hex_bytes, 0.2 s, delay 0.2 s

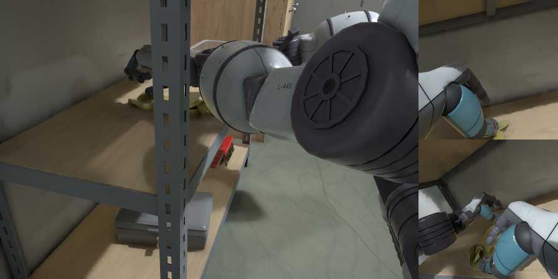R 56 249 790, -33 46 -82, -94 -18 28, 15, tips 21 33 153, 23 83 155, 9 54 93. L -169 256 816, -49 71 51, 78 61 -11, 19, tips 21 -30 153, 23 -85 154, 9 -54 93. Camera 757, 2 45 89, 100 -4 0

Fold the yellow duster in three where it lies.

800800800800800800DDB8008008008008008008008008008377E678B800800800D72800800800800800800800800800
